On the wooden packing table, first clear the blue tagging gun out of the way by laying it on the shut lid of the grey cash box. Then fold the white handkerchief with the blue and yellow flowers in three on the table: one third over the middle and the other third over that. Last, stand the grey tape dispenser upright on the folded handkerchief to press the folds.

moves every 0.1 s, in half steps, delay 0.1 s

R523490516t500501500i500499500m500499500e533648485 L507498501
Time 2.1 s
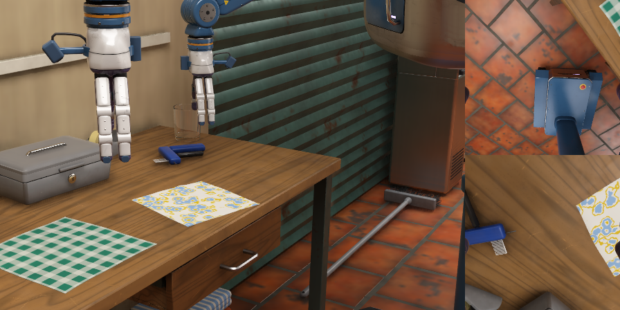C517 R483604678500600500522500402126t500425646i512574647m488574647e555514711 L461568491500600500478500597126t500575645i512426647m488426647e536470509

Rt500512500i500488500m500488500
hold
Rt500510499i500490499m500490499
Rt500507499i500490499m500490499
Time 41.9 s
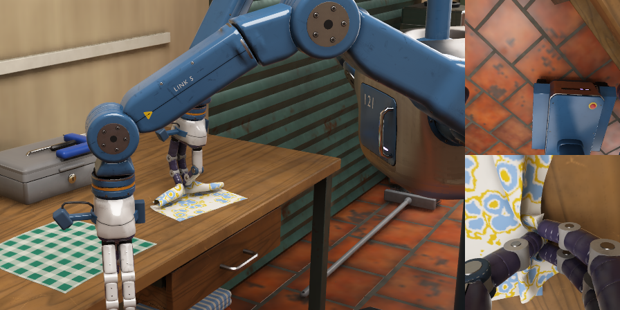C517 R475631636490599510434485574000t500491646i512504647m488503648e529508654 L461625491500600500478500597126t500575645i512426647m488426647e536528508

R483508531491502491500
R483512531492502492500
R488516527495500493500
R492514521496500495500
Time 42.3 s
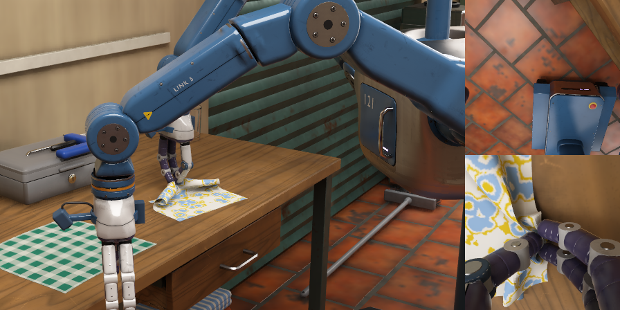C517 R470633642498600502434497575000t500491646i512504647m488503648e527515664 L461625491500600500478500597126t500575645i512426647m488426647e536528508

R498508514
hold
hold
hold
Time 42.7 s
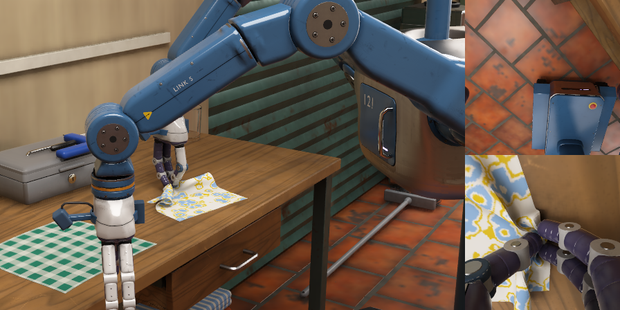C517 R468635644500600499434500575000t500491646i512504647m488503648e525518666 L461625491500600500478500597126t500575645i512426647m488426647e536528508

hold
hold
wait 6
R507500506t500507497i500496498m500494497
Rt500497498i500506499m500505498
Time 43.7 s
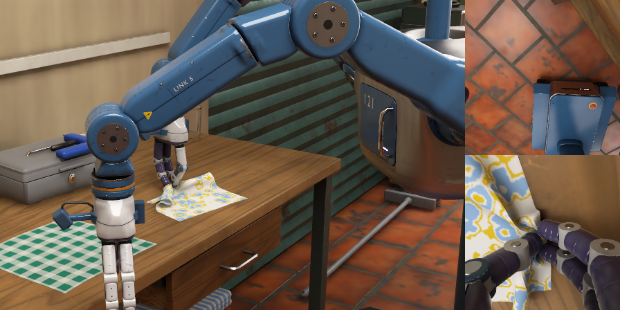C517 R468635644500600500434500575000t500491646i512504647m488503648e525517666 L461625491500600500478500597126t500575645i512426647m488426647e536528509

R507500506t500489500i500515500m500515499
R509500505t500487500i500516500m500517499
R508496503
R505476502
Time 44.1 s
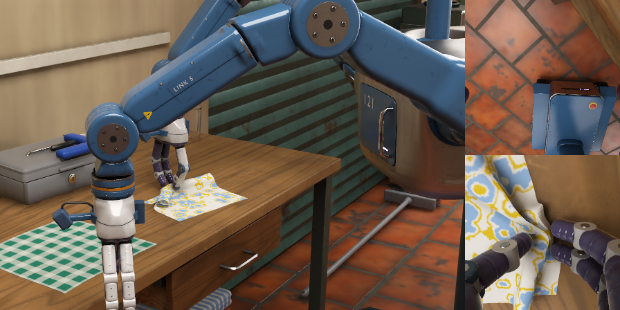C517 R468636644500600500434500575019t500481646i512517646m488517646e525518666 L461625491500600500478500597126t500575645i512426647m488426647e536528509

R500456500
R491454489
R481464478
R478476475
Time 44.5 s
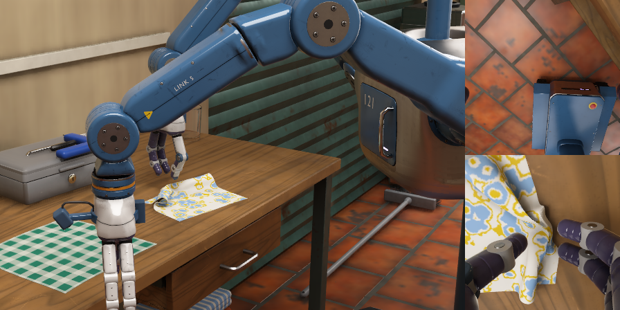C517 R466628642500600500434500575026t500478646i512521646m488521646e527514664 L461625491500600500478500597126t500575645i512426647m488426647e536528509

R484486479
R493492490
hold
hold
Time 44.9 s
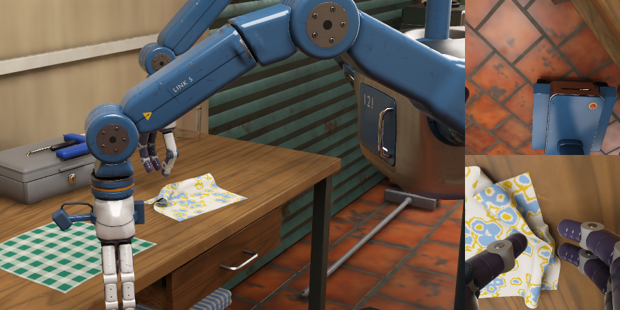C517 R462625637500600500434500575026t500478646i512521646m488521646e525512655 L461625491500600500478500597126t500575645i512426647m488426647e536528509

hold
hold
hold
R505498507
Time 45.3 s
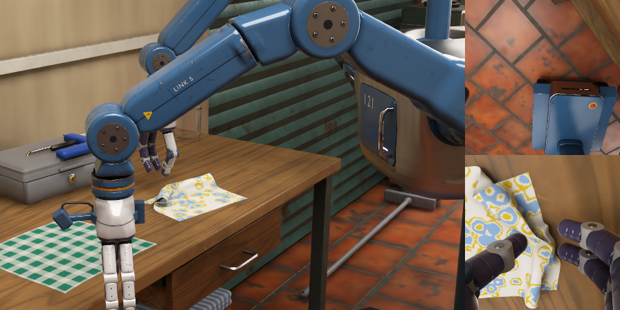C517 R462625637500600500434500575026t500478646i512521646m488521646e525512656 L461625491500600500478500597126t500575645i512426647m488426647e536528509

hold
R505496507
hold
hold
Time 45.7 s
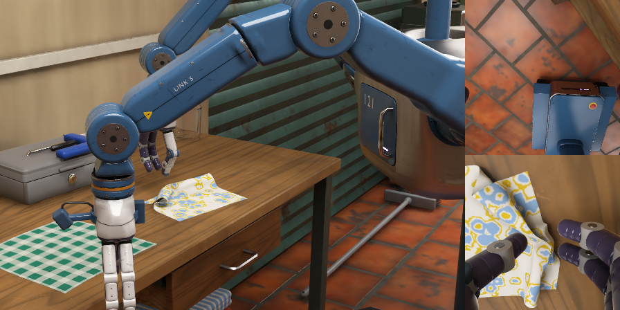C517 R462625638500600500434500575026t500478646i512521646m488521646e525512656 L461625491500600500478500597126t500575645i512426647m488426647e536528509

hold
R500506496494496496500t500505500i500495500m500496500
R494514487487492490500
R492520482483490486500t500505500i500495500m500496500
R492520482482490484500t500505500i500495500m500496500
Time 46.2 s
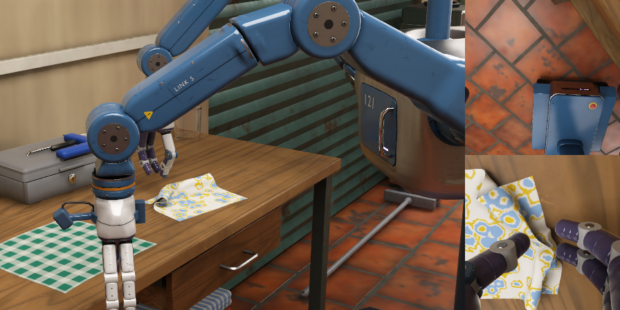C517 R461627636503600495432506573020t500482646i512518647m488518646e523514655 L461625491500600500478500597126t500575645i512426647m488426647e536528508

R493516484484492488500t500505500i500495500m500496500
R496514486487492490500t500505500i500495500m500496500
R500516489490494493500t500505500i500495500m500496500
R500518491493496494500t500505500i500495500m500496500
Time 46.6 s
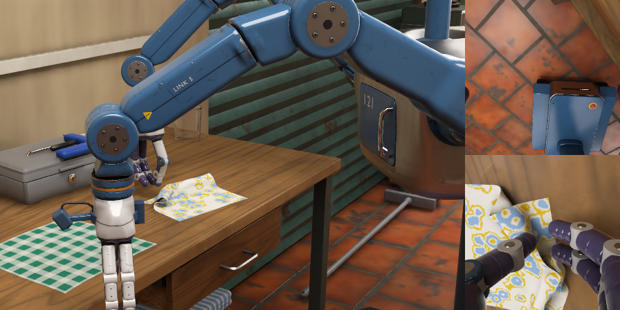C517 R459631631515597483428522565007t500488646i512512647m488514646e515522652 L461625491500600500478500597126t500575645i512426647m488426647e536528508

R501522493t500505500i500495500m500496500
R502524495t500504500i500495500m500495500
R503522497t500503500i500496500m500495500
R504516498m500495500
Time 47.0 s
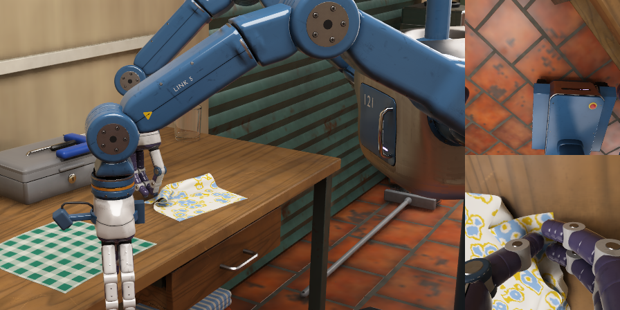C517 R458636629517597481427525564000t500493646i512507647m488509646e513525650 L461625491500600500478500597126t500575645i512426647m488426647e536528509

R504508500t500503499i500497499m500498499
Rt500512494i500491496m500494497
R503502503t500520488i500485492m500488493
Rt500525484i500481489m500483491
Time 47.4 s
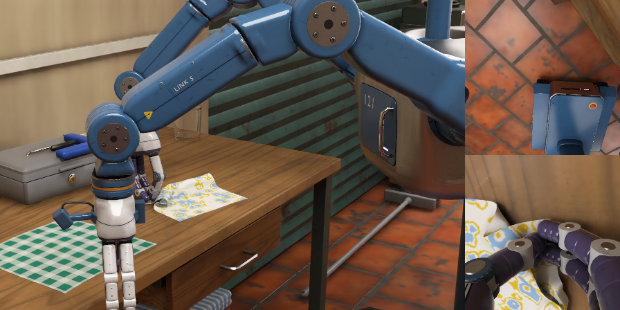C517 R458638628517597481427525564000t500497645i512503646m488504645e512526649 L461625491500600500478500597126t500575645i512426647m488426647e536528509

Rt500522486i500482490
R497498508500502500500
R490498513
R486498517500504500500
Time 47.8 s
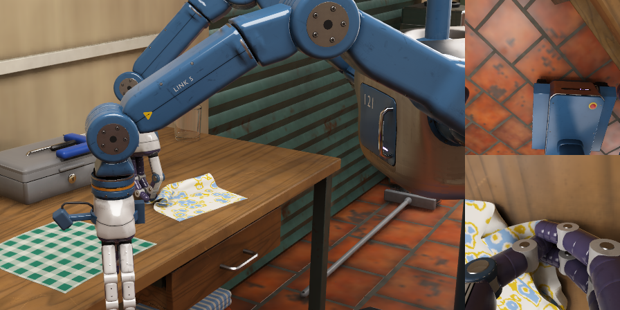C517 R457639629517597481428525564000t500500643i512502645m488503644e511527649 L461625491500600500478500597126t500575645i512426647m488426647e536528508

R486498517
R486498517502506499500
R486498517502506499500
R486498517502506499500
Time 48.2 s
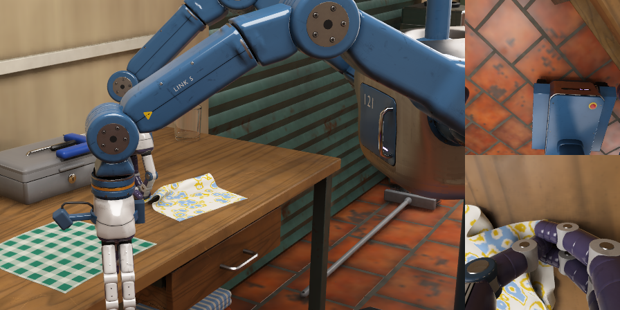C517 R453639632517597481429526566000t500500643i512502645m488502644e510529650 L461625491500600500478500597126t500575645i512426647m488426647e536528508

R486498517502506499500
R486498517502506499500
R486498517502506499500
R486498517502506499500
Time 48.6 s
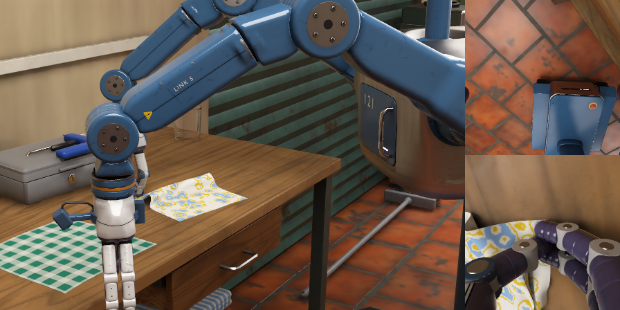C517 R449639635517597481432526569000t500500643i512501645m488502644e509533650 L461625491500600500478500597126t500575645i512426647m488426647e536528509

R487496515502506499500
R488498516
R489494516502504499500
R499474518
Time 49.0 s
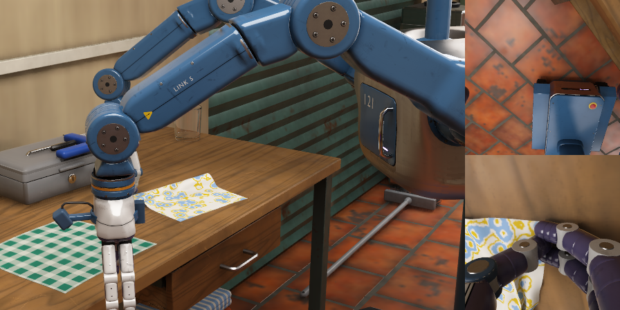C517 R445639638517597481435526572000t500500643i512501645m488502644e507537650 L461625491500600500478500597126t500575645i512426647m488426647e536528509

R513456520501502502500
R531450530502502504500
R542454536503502503500
R546466539
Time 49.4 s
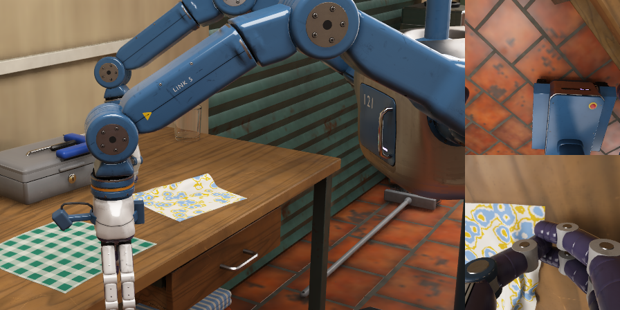C517 R446632642516597481436525573000t500500643i512501645m488502644e511531655 L461625491500600500478500597126t500575645i512426647m488426647e536528509

R543476538505500502500t500515491i500487494m500489495
R537484530t500509495i500493497m500495498
R530486524504500500500t500502498i500497499m500499500
R520490515t500497500i500501500m500503501
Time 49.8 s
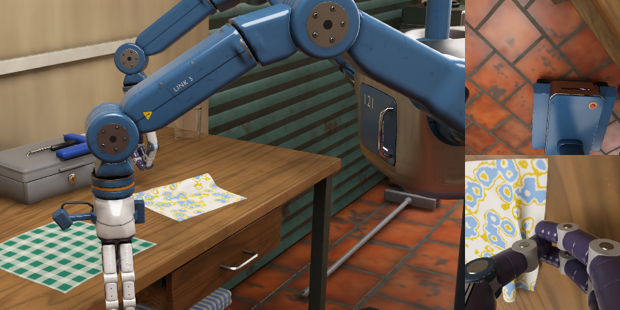C517 R455626649514598483435522573000t500499644i512502646m488503645e520524666 L461625491500600500478500597126t500575645i512426647m488426647e536528508

Rm500503501
hold
hold
R531506515498506496500
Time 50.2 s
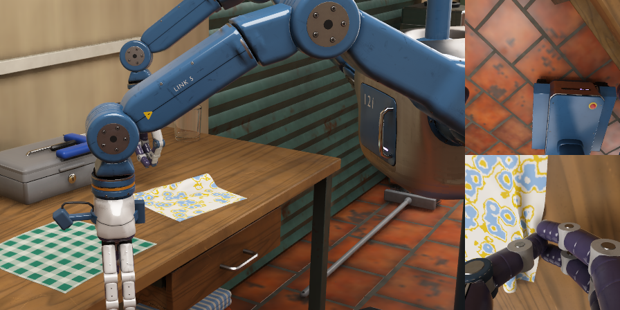C517 R456626650514598484435521573000t500496644i512503646m488505646e520523666 L461625491500600500478500597126t500575645i512426647m488426647e536528509

R558514527494510492500
R573518536493514490500
R573518537494514487500m500499500
R567516534494512487500
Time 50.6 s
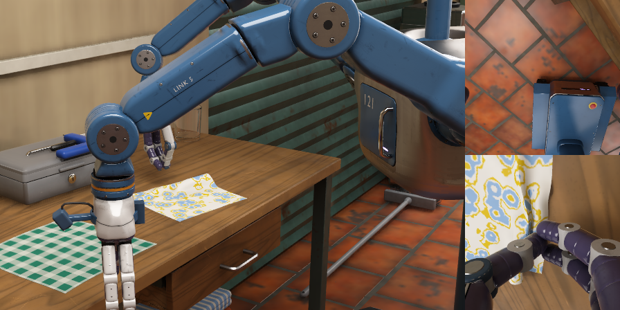C517 R465628654517596480441527576000t500496644i512503646m488506646e525525676 L461625491500600500478500597126t500575645i512426647m488426647e536528508

R559514529496510491500i500501500
R546514521499506492500
R535514515499504494500
R527518508
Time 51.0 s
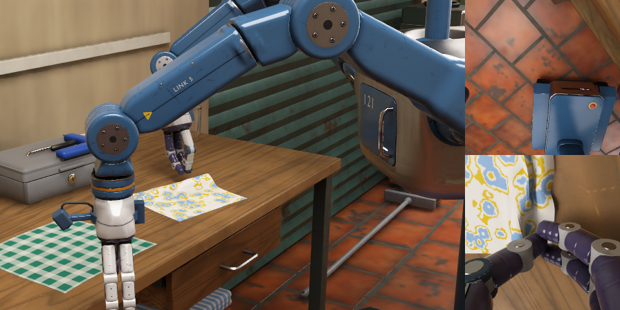C517 R476633658522594474448533579000t500496644i512504646m488506646e533531689 L461625491500600500478500597126t500575645i512426647m488426647e536528508

R521518504m500499500
R519518503
R517516503
R515508504
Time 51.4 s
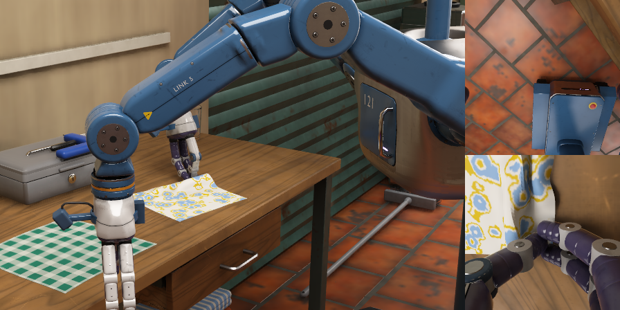C517 R479637658523594474449534579000t500496644i512504646m488505646e533534691 L461625491500600500478500597126t500575645i512426647m488426647e536528508

Rt500501500i500500501
R507498510500498500500t500510496i500494498m500494497
R501498517498496501500t500519489i500487493m500487493
R496498521498494501500t500523486i500483491m500483491
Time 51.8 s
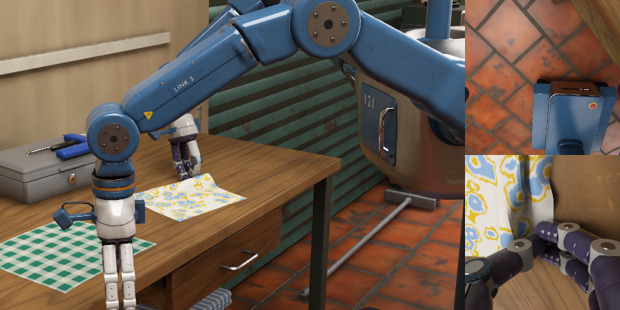C517 R479639659523594474448534579000t500496644i512502645m488504645e533534691 L461625491500600500478500597126t500575645i512426647m488426647e536528509

R497496523498494501500i500484491
R496494521499494503500m500485492
R496494521499494503500t500520488i500484492
R496496521498492501500
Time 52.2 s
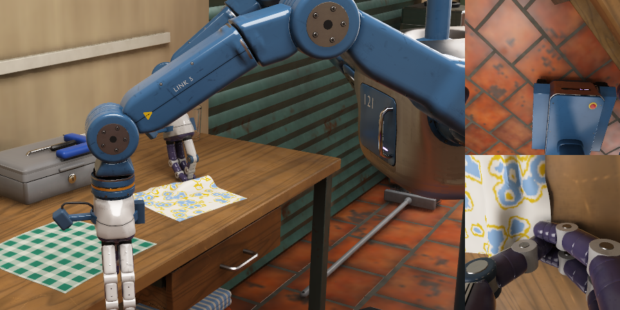C517 R476639663522594474444534575000t500500642i512501644m488502644e531535690 L461625491500600500478500597126t500575645i512426647m488426647e536528509

R498496521498492501500i500484491
R496496521499494503500
R495492519501494502500
R495472504507496506500
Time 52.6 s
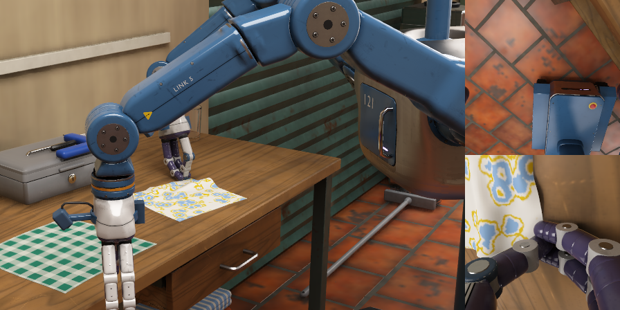C517 R473639666522594474439534572000t500500643i512501645m488503645e530536689 L461625491500600500478500597126t500575645i512426647m488426647e536528508

R492452486514500511500
R489452465521502517500
R485464447522500521500
R486476445521500519500t500514492i500488494m500490495
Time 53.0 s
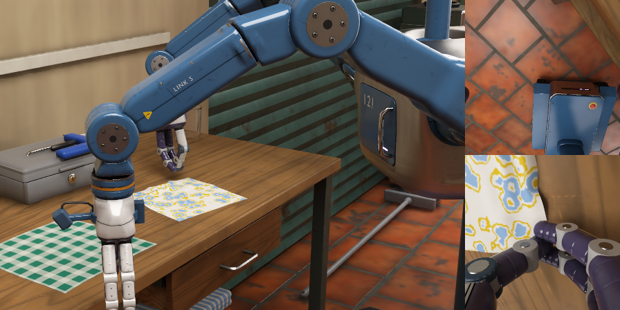C517 R469632663515597483436523573000t500500643i512501645m488503645e531529686 L461625491500600500478500597126t500575645i512426647m488426647e536528509

R488484448518502516500t500508495i500493497m500494497
R492488458515502515500t500503498i500497499m500498499
R495490469512500512500t500498500i500501500m500502501
R501492487t500498500i500501500m500503501
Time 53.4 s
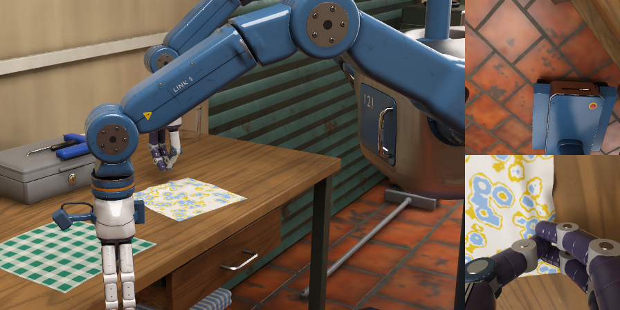C517 R464628651502600499434502575000t500498644i512502646m488504645e528517670 L461625491500600500478500597126t500575645i512426647m488426647e536528509

R505496498i500501500
Rt500499500
Rm500501500
R507500506t500499500i500501500
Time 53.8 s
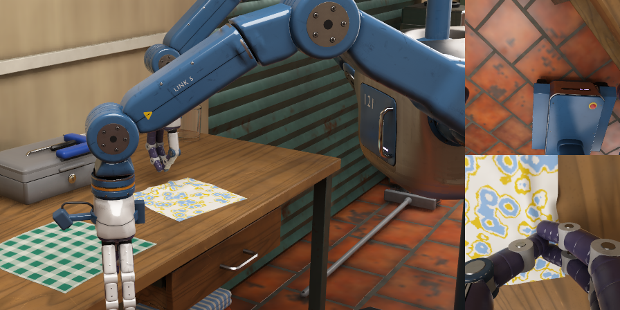C517 R464628649500600500434500575000t500496644i512503646m488506646e528517669 L461625491500600500478500597126t500575645i512426647m488426647e536528509

R505510502500498500500t500493501i500506501m500505501
R504520500500496500500t500483501i500516502m500513501
R504522500500496500500t500478501i500518501m500517501
R507520501500496500500i500517500
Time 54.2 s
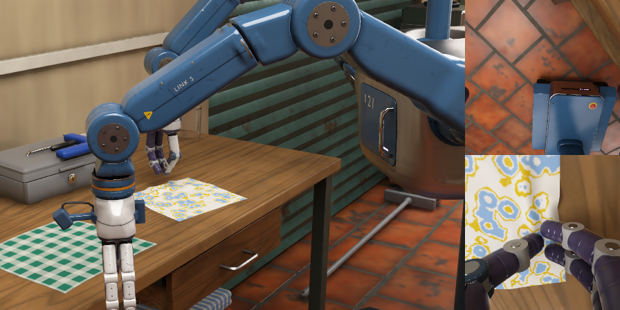C517 R463630648500600500433500574004t500489644i512509647m488511647e526518668 L461625491500600500478500597126t500575645i512426647m488426647e536528508

R507518501i500510500
R505514502t500498500
R506510504i500501500
R506510504501498502500
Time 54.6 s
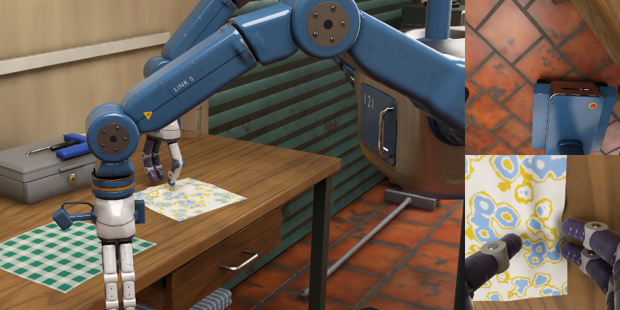C517 R463635648500600500431500573034t500473645i512525647m488524647e524519667 L461625491500600500478500597126t500575645i512426647m488426647e536528508

R506510504
R509510505
R507508506t500501501i500499500
R507506506
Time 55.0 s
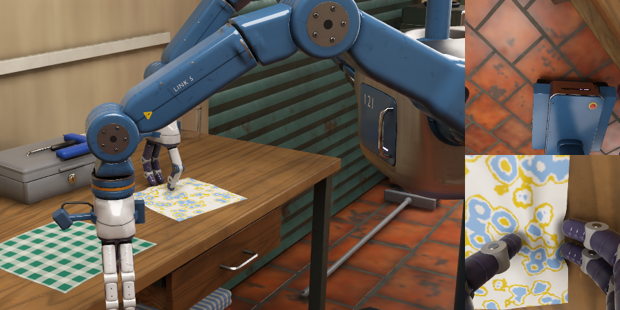C517 R463637648499600500431500572034t500474645i512525647m488524647e522521666 L461625491500600500478500597126t500575645i512426647m488426647e536528508

hold
R509502505t500501500
hold
hold
Rt500505500i500494500m500494500
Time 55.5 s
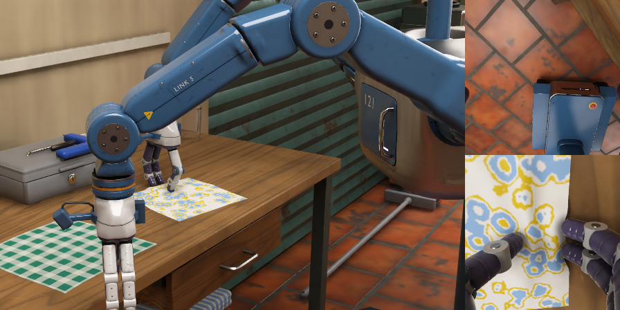C517 R463638648499600500431500572032t500475645i512524647m488524647e522521666 L461625491500600500478500597126t500575645i512426647m488426647e536528509

hold
Rt500505500i500494500m500494500
Rt500505500i500494500m500494500
Rt500505500i500494500m500494500
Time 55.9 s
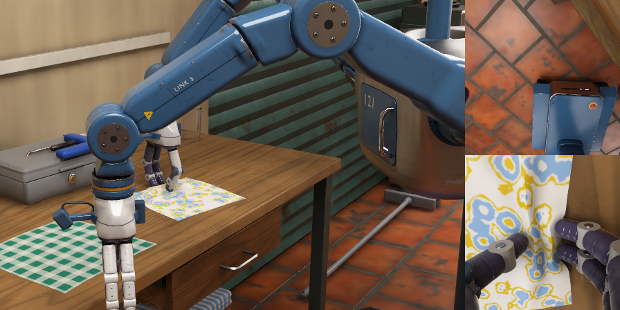C517 R463638648499600500431500572020t500480645i512517647m488519647e522521666 L461625491500600500478500597126t500575645i512426647m488426647e536528509

Rt500505500i500494499m500494499
Rt500505500i500494499m500494499
Rt500504500i500494500m500494500
Rt500504500
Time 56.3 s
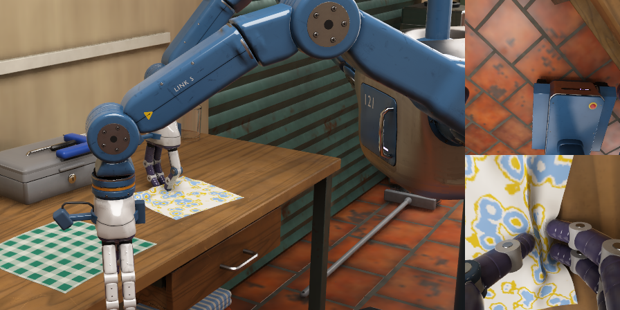C517 R463638648499600500431500572009t500486645i512511646m488513646e522521666 L461625491500600500478500597126t500575645i512426647m488426647e536528509

Rt500504500i500495500m500495500
Rt500504501i500495500m500495500
Rt500504501i500495500m500495500
Rt500504500i500495500m500495500
